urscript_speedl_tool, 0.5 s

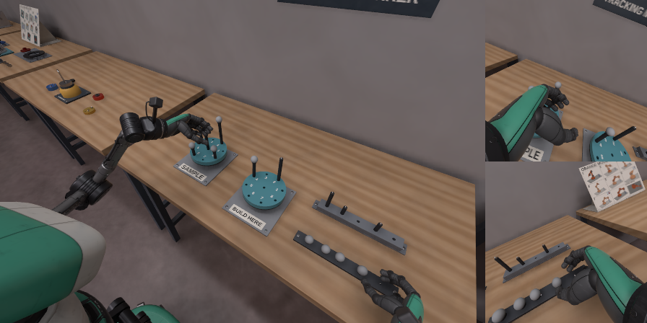R 311 596 171, -20 59 79, 97 0 25, 38, tips 15 20 125, 24 73 125, 6 73 126, -10 40 66, -21 39 59. L -130 452 569, 81 58 -7, -8 -1 -100, 52, tips 15 -14 125, 21 -80 126, 4 -81 125, -12 -81 122, -27 -83 109. Base. Camera 652, -2 71 70, 100 3 0

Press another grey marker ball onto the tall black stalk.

speedl(in_tool([-0.006, 0.000, 0.072, 0.00, 0.00, 0.00]), a=5) # right
rq_move(154) # right
set_thumb([0.000, 0.000, 0.000]) # right
set_index([0.000, 0.000, 0.000]) # right
set_middle([0.000, 0.000, 0.000]) # right
set_ring([0.000, 0.000, 0.000]) # right
set_little([0.000, 0.000, 0.000]) # right
speedl(in_tool([0.000, 0.000, 0.000, 0.00, 0.00, 0.00]), a=5) # left
rq_move(118) # left
set_thumb([0.000, 0.000, 0.000]) # left
set_index([0.000, 0.000, 0.000]) # left
set_middle([0.000, 0.000, 0.000]) # left
set_ring([0.000, 0.000, 0.000]) # left
set_little([0.000, 0.000, 0.000]) # left
set_base([0.000, 0.000, 0.000])
